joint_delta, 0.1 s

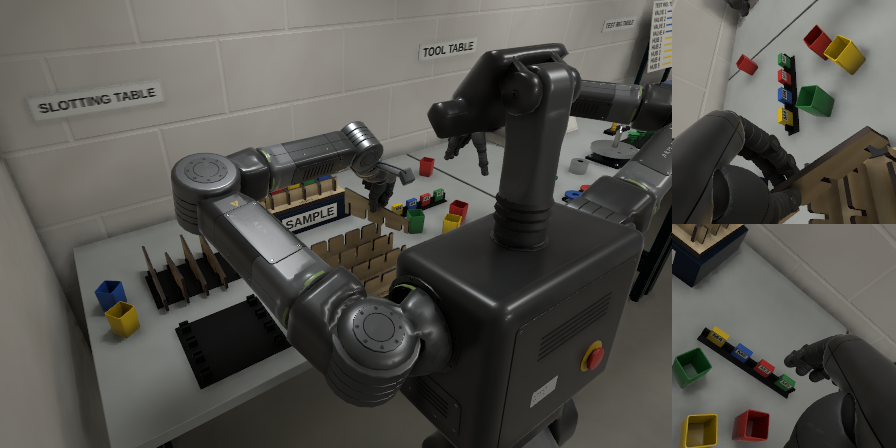R joints 7 112 14 120 95 -61 38, 425 -365 204, 0 0 -100, 100 0 0, 96, tips 15 -12 123, 21 106 124, 4 106 125, -13 107 122, -28 104 102. L joints 112 16 -92 104 80 -55 22, 448 -103 151, 21 3 -98, -36 93 -4, 0, tips 15 -40 124, 24 -55 125, 7 -55 125, -10 -42 56, -22 -42 51. Torso joints 228. Base. Camera -223 430 634, 72 -45 -53, -54 -84 -1

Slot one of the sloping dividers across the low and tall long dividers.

L478487521488554519377499t502478491i498511496m498512494r500500500l500500500 B500500500
